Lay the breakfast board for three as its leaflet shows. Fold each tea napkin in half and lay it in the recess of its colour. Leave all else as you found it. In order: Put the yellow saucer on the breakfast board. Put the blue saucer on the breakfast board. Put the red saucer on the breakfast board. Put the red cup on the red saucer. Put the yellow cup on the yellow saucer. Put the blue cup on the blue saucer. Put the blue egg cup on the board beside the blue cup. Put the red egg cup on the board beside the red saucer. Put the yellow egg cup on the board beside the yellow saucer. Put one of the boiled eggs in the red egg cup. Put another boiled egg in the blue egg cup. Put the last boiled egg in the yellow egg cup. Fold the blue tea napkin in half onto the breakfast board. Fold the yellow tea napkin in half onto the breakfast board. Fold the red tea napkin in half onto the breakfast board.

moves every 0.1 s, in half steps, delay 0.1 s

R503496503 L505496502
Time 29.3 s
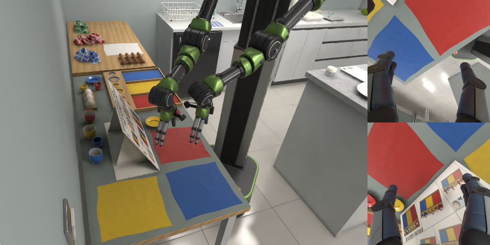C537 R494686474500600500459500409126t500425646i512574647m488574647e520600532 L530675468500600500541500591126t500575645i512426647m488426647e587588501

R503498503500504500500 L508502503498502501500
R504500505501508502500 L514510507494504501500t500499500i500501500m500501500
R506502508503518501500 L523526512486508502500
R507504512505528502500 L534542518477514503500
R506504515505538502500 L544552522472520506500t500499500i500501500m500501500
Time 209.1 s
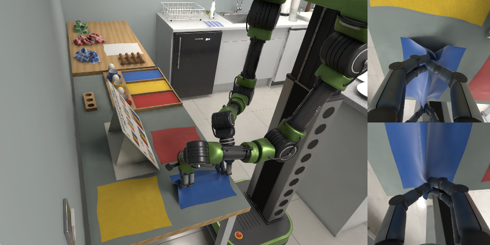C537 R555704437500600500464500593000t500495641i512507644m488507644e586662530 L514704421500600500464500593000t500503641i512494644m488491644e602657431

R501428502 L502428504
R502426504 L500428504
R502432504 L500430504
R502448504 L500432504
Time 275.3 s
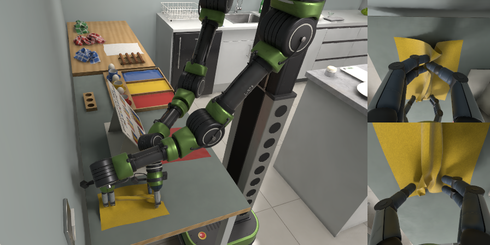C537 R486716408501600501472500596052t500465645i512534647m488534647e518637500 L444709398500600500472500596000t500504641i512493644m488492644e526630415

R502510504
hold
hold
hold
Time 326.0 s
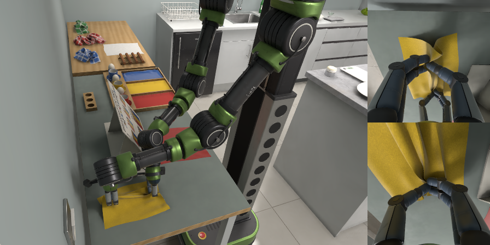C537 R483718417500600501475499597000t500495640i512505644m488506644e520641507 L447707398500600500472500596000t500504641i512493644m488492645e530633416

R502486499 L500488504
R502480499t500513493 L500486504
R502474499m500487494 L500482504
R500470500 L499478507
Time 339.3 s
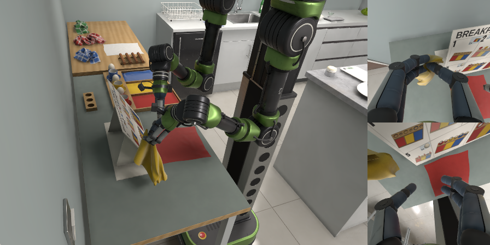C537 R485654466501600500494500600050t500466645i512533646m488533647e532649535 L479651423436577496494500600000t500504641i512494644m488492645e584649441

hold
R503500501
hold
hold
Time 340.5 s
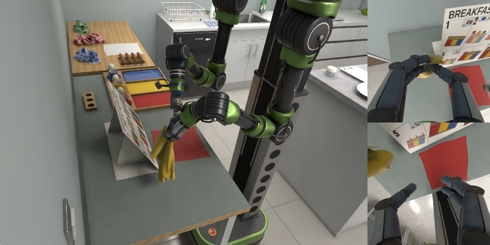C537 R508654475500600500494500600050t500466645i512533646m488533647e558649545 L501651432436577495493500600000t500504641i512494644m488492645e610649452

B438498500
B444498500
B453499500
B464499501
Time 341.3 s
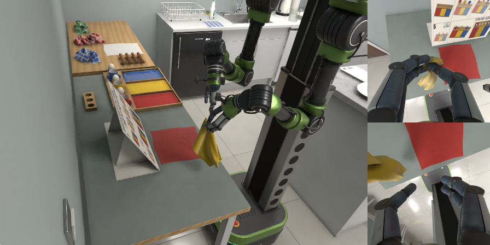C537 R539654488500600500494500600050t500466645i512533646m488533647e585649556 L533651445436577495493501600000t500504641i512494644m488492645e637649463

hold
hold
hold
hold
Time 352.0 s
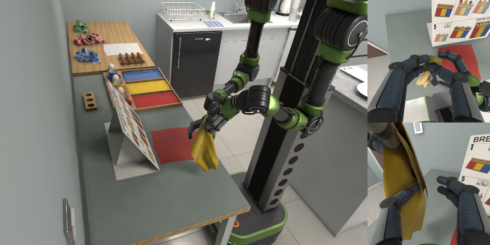C537 R524671451438517423422500563032t500475645i512524646m488525646e598649572 L531651444436577495493500600000t500504641i512494644m488492645e636649463

hold
hold
hold
hold
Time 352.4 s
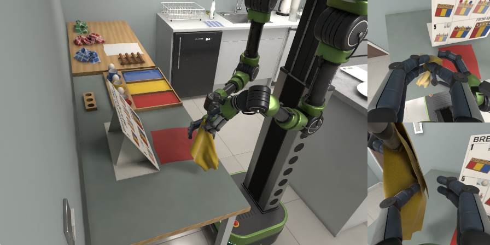C537 R524671451438518423422500563032t500475645i512524646m488525646e598649572 L531651444436577495493500600000t500504641i512494644m488492645e636649463

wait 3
Rt500501500
Rt500505500i500496500m500495500
hold
Rt500505500i500496500
Rt500501500i500499500m500499500
Rt500505498i500496499m500496499
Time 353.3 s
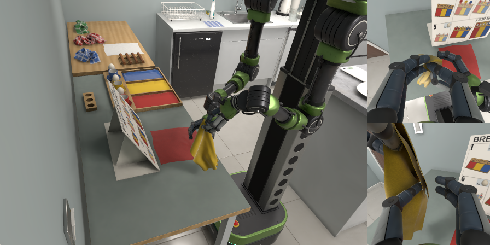C537 R524671451438518423422500563023t500480645i512521646m488520646e598649572 L531651444436577495493500600000t500504641i512494644m488492645e636649463

Rt500501500i500497500m500497500
Rt500504500i500496500m500496500
Ri500497501m500496501
Rt500503500i500496500m500496500
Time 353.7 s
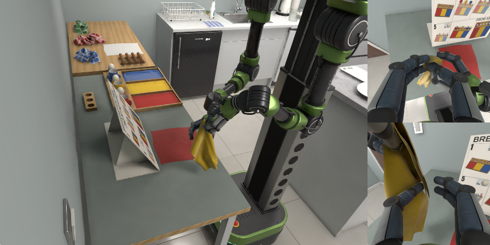C537 R524671451438518423422500563017t500483645i512517646m488517646e598649572 L531651444436577495493500600000t500504641i512494644m488492645e636649463

Rt500501500i500499500m500499500
Rt500506498i500496498m500496498
Rt500499500i500500501m500499500
Rt500503499i500497499m500496499
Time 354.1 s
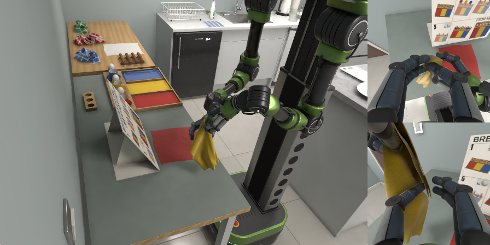C537 R524671451438518423422500563009t500487644i512514646m488513646e598649572 L531651444436577495493500600000t500504641i512494644m488492645e636649463

Rt500507497i500494498m500494498
Rt500502501i500496500m500497501
Rt500501502m500498501
Rt500499503i500499502m500499502
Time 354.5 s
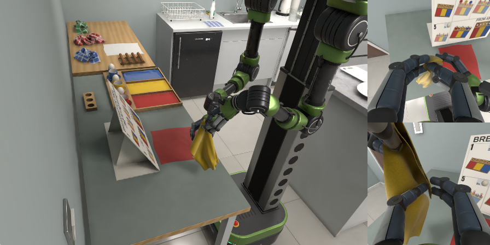C537 R524671451438518423422500563002t500490644i512510645m488509646e598649572 L531651444436577495493500600000t500504641i512494644m488492645e636649463

Rt500503501i500497501m500496501
Rt500505500i500496500m500495500
Rt500506500i500495500m500494500
Rt500506500i500494500m500494500
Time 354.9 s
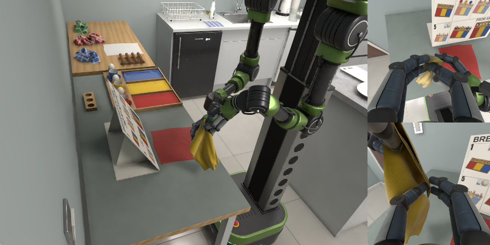C537 R524671451438518423422500563000t500492646i512508647m488507647e598649572 L531651444436577495493500600000t500504641i512494644m488492645e636649463

Rt500505499m500493499
Rt500502498i500493499
Rt500515493i500490495m500487494
Rt500524487i500483491m500481490
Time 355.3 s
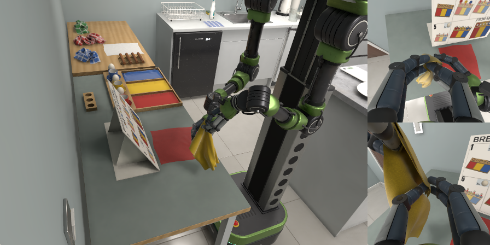C537 R524671451438517423422500563000t500491647i512505648m488505649e598649572 L531651444436577496493500600000t500504641i512494644m488492645e636649463

Rt500530482i500479488m500476486
hold
Ri500480489
hold
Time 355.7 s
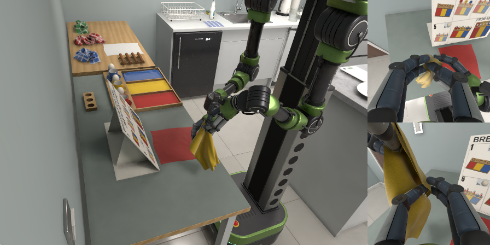C537 R524671451438517423422501563000t500493646i512504647m488506648e598649572 L531652444436577496493500600000t500504641i512494644m488492645e636649463

Rm500476487
hold
hold
hold
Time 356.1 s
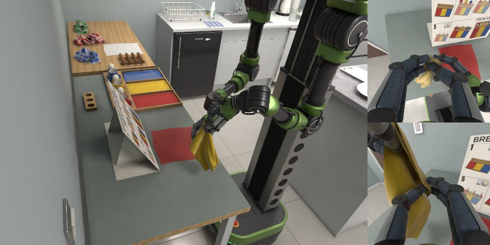C537 R524671451438517423422501563000t500493646i512504647m488506648e598649572 L531652444436577495493500600000t500504641i512494644m488492645e636649463

hold
hold
hold
hold
hold
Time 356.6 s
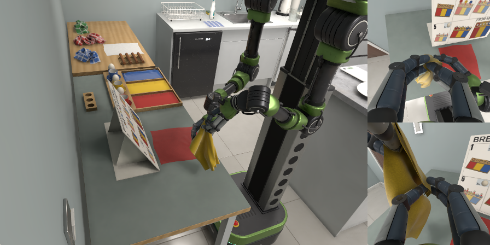C537 R524671451438517423422501563000t500493646i512504647m488506648e598649572 L531652444436577495493500600000t500504641i512494644m488492645e636649463

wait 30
R500496504502500499500
R498492510505498496500 L503496503500502500500
R496486517508496494500
R494480522513494490500 L503496503500504500500
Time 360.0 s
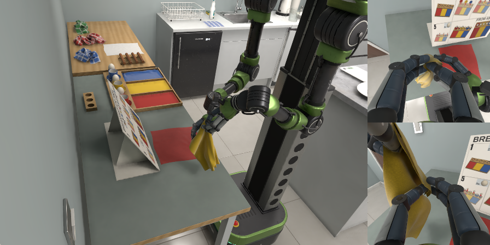C537 R524670451438519423422500563000t500493646i512504647m488506648e598649572 L531652444436577496494500600000t500504641i512494644m488492645e636649463

R491476525517494488500 L504496505500506500500
R490472528518494486500 L504496505500506500500
R490472528518494486500 L504498505500506500500
R492470527520494485500 L503498503500506500500
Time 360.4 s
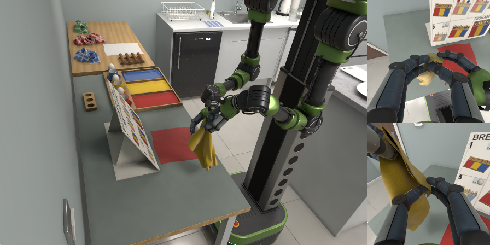C537 R523667455443529423420500560000t500493646i512504647m488506648e599648572 L531651445436577497496500600000t500504641i512494644m488492645e636649462

R494468527520494487500 L506500504500508500500
R495466524522494486500
R497464523522492486500 L506498504500506500500
R498462520522492486500 L504498505500506500500
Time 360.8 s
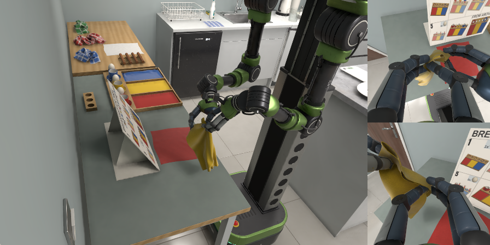C537 R521662459449543426418500557000t500493646i512504647m488506648e597649569 L532651445436577500500500600000t500504641i512494644m488492645e635649462

R497462519522492486500t500528483 L504498505500506500500
R498464516522494486500 L504500505500506500500
R498462516522494486500 L506498504500506500500
R502464514522492486500 L504498505500506500500
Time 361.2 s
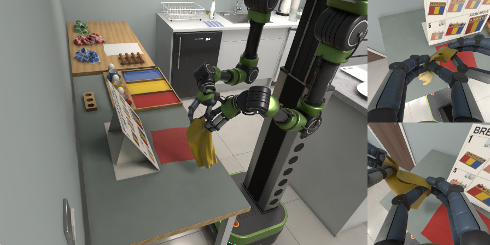C537 R521657462456556430415500553000t500493646i512504647m488506648e593649564 L532651446436577502504500600000t500504641i512494644m488492645e634649462

R502462514522492486500 L504498505500506500500
R501466513521494489500 L504500505
R500472511518496490500 L504500505500504500500
R501480508512496493500
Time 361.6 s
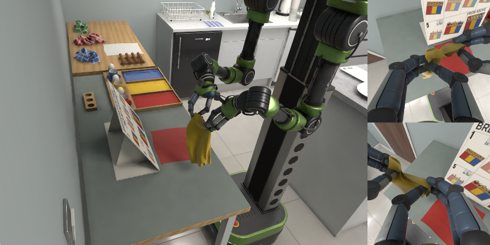C537 R521651465463567436413500550000t500493646i512504647m488506648e586649559 L533651446436577504507500600000t500504641i512494644m488492645e634649462

R501488506
R502492504504498498500 L503498501
hold
hold
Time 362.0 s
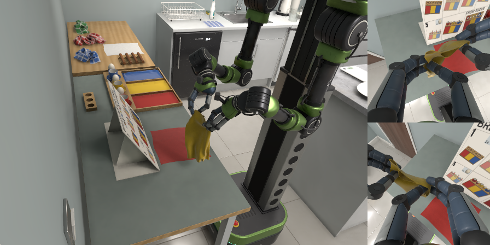C537 R521649465466571438413500548000t500493646i512504647m488506648e584649557 L533651447436577505508500600000t500504641i512494644m488492645e634649462

hold
hold
hold
hold
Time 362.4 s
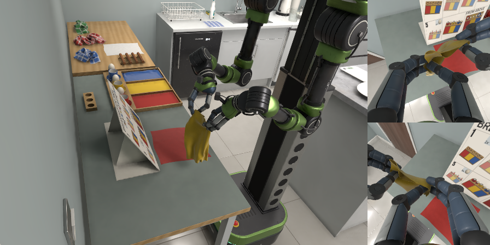C537 R521649465466571438412500548000t500493646i512504647m488506648e584649557 L533651447436577505508500600000t500504641i512494644m488492645e634649462

hold
hold
hold
hold
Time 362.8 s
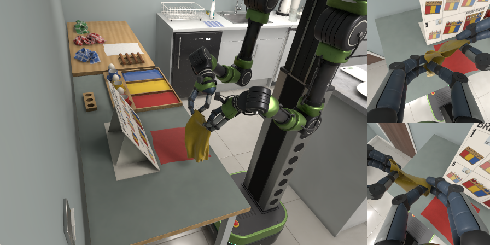C537 R521649465466571438412500548000t500493646i512504647m488506648e584649557 L533651447436577505508500600000t500504641i512494644m488492645e634649462

hold
hold
hold
hold
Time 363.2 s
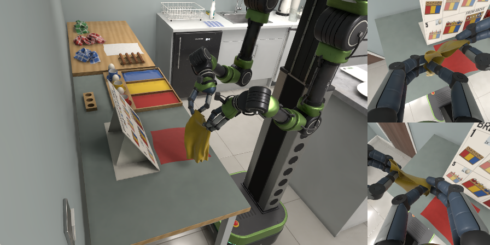C537 R521649465466571438412500548000t500493646i512504647m488506648e584649557 L533651447436577505508500600000t500504641i512494644m488492645e634649462

hold
hold
hold
hold
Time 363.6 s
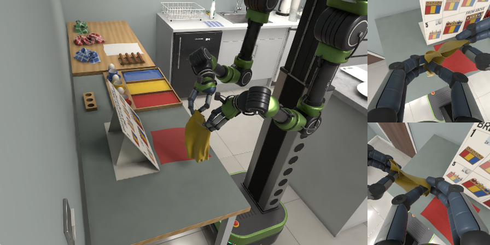C537 R521649465466571438412500548000t500493646i512504647m488506648e584649557 L533651447436577505508500600000t500504641i512494644m488492645e634649462

hold
hold
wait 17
B500499500
B500495500
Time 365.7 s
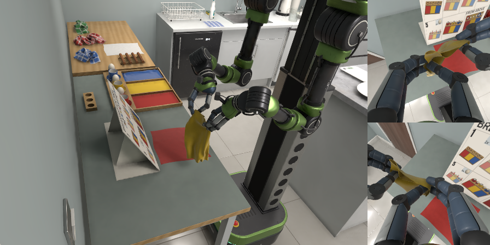C537 R521649465466571438412500548000t500493646i512504647m488506648e584649557 L533651447436577505508500600000t500504641i512494644m488492645e634649462

B499489500
B499483500
B498476500
B498469500
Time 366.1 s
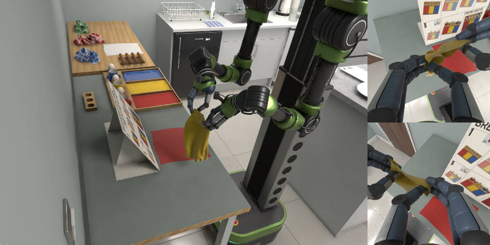C537 R520649469466571439412500548000t500493646i512504647m488506648e582649563 L531651451436577505508500600000t500504641i512494644m488492645e632649468

B498463500
R501498506 B498458500
B497453500
B497448500
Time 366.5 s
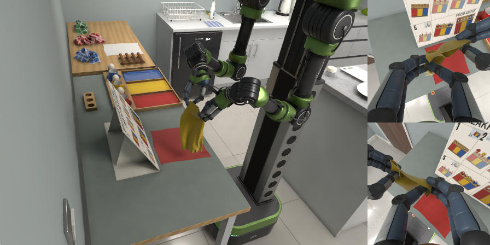C537 R515649485466571438412500548000t500493646i512504647m488506648e577649580 L526651466436577505508500600000t500504641i512494644m488492645e627649484

B497443500
B497438500
B496435500
B496432500
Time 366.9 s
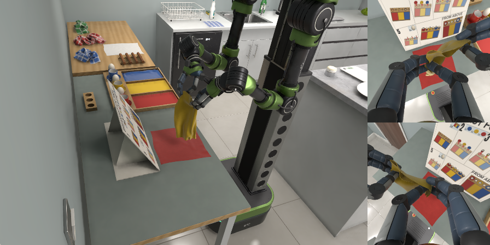C537 R507649508466571438412500548000t500493646i512504647m488506648e569649603 L519651489436577505508500600000t500504641i512494644m488492645e619649508

B496429499
B496426499
B495425500
B495425500
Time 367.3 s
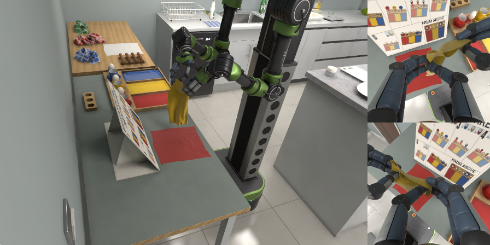C537 R498649537466571438413500548000t500493646i512504647m488506648e560649632 L510651518436577505508500600000t500504641i512494644m488492645e610649537

B496424500
B496424500
B496425500
B496427500
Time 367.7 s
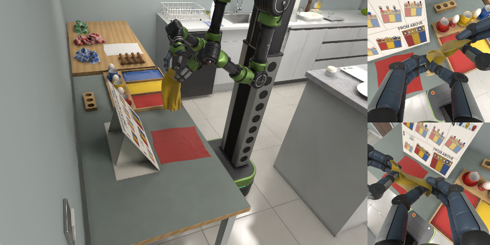C537 R490649563466571438412500548000t500493646i512504647m488506648e553649655 L502651544436577505508500600000t500504641i512494644m488492645e603649559

B496428500
B496431500
B496434500
B496438500
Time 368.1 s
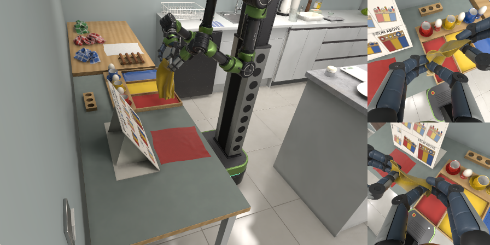C537 R480649595466571438413500548000t500493646i512504647m488506648e542649690 L491651576436577505508500600000t500504641i512494644m488492645e592649594

B496442500
B497446500
B497451500
B498457500
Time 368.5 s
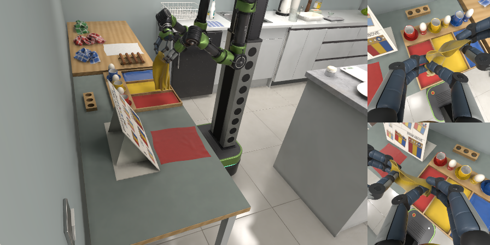C537 R473649615466571438413500548000t500493646i512504647m488505648e537649707 L485651597436577505508500600000t500504641i512494644m488492645e587649611

B498463499
B498468500
B498474500
B499481500
